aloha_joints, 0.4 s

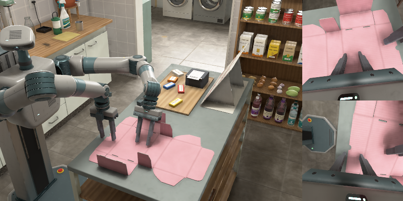R joints 124 12 -120 115 -69 58 0, 500 -7 24, 7 0 -100, 100 -2 7, 55. L joints 91 27 -85 85 -75 73 -35, 673 28 23, -1 -44 -90, -100 2 0, 46. Torso joints 586. Base. Camera 1211 -1043 992, -35 77 -52, 91 41 -1
[1.583, 0.478, -1.490, 1.489, -1.314, 1.280, -0.607, 0.36, 2.172, 0.205, -2.102, 2.004, -1.207, 1.021, 0.002, 0.43, 0.586, 0.000, 0.000, 0.000]

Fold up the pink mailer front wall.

[1.559, 0.477, -1.497, 1.484, -1.330, 1.262, -0.617, 0.36, 2.152, 0.200, -2.116, 2.006, -1.233, 1.004, 0.015, 0.43, 0.586, 0.000, 0.000, 0.000]
